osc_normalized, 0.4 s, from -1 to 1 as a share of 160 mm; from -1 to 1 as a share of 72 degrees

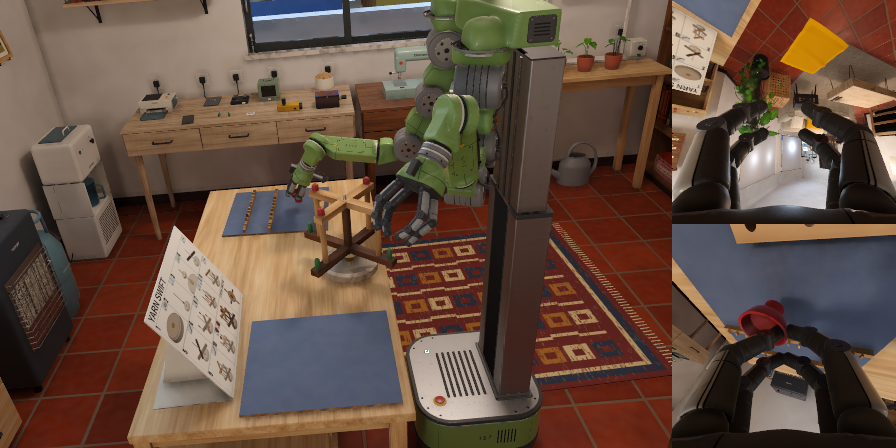R 608 -320 85, 43 -33 -84, 13 94 -31, 0, tips 18 -6 146, 18 8 146, -18 4 145, -18 -6 145. L 354 662 472, 54 47 -70, -66 75 0, 37, tips 18 26 146, 18 -26 147, -18 -26 146, -18 26 146. Base. Camera 467 1594 1032, 0 -87 -50, -100 5 -7

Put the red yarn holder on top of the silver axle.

[-0.036, 0.073, 0.243, -0.006, -0.004, 0.041, 1.00, 0.000, 0.000, 0.000, 0.000, 0.000, 0.000, 0.000, 0.000, 0.000, 0.000, 0.000, 0.000, 0.000, 0.000, 0.000, 0.000, 0.000, 0.000, 0.42, 0.000, 0.000, 0.000, 0.000, 0.000, 0.000, 0.000, 0.000, 0.000, 0.000, 0.000, 0.000, 0.000, 0.000, 0.000]
